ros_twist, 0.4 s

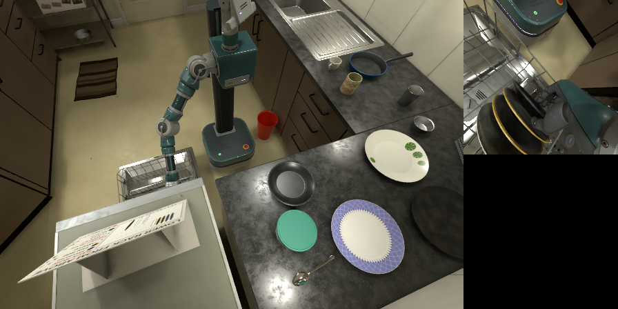R 422 -449 396, 10 -42 -90, -19 88 -43, 29, tips 15 24 124, 21 67 125, 4 68 125, -13 68 121, -28 70 109. Base. Camera 926 -296 1729, -45 16 -88, 32 95 1

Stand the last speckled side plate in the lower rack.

twist: {linear: {x: -0.002, y: 0.013, z: 0.077}, angular: {x: 0.00, y: 0.00, z: 0.00}}
gripper: {position: 0.028}
thumb: {thumb_x: 0.000, thumb_y: 0.003, thumb_z: 0.000}
index: {index_x: 0.000, index_y: 0.000, index_z: 0.000}
middle: {middle_x: 0.000, middle_y: 0.000, middle_z: 0.000}
ring: {ring_x: 0.000, ring_y: 0.000, ring_z: 0.000}
little: {little_x: 0.000, little_y: 0.000, little_z: 0.000}
cmd_vel: {linear: {x: 0.000, y: 0.000}, angular: {z: 0.000}}
